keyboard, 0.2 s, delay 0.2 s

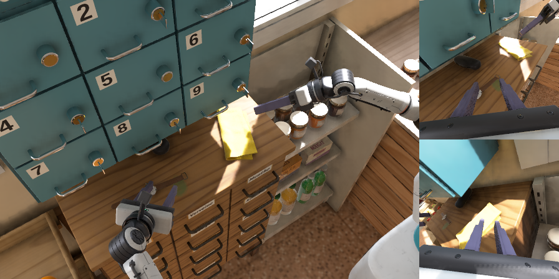R 144 1015 793, -85 52 5, 41 61 68, 27. L -141 985 502, 16 58 80, 98 0 -20, 55. Camera 1074, -1 83 56, 100 1 0

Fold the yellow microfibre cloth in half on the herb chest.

R> d2 s8 i4 q4 l2 x1
